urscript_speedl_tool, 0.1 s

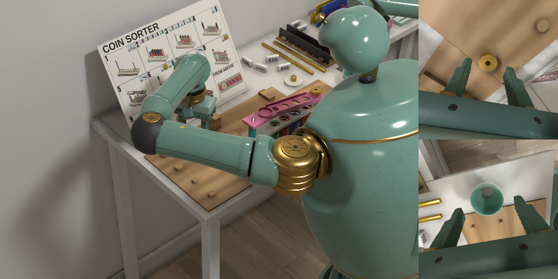R 423 1157 1719, 0 100 0, 65 0 -76, 75. L -48 1199 1449, 0 100 0, -94 0 35, 49. Base. Camera 1241, 0 64 76, 100 0 0

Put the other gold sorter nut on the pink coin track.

speedl(in_tool([0.000, 0.000, 0.000, 0.00, 0.00, 0.00]), a=5) # right
rq_move(82) # right
speedl(in_tool([0.007, 0.002, -0.002, 0.00, 0.00, 0.00]), a=5) # left
rq_move(149) # left
set_base([0.000, 0.000, 0.00])
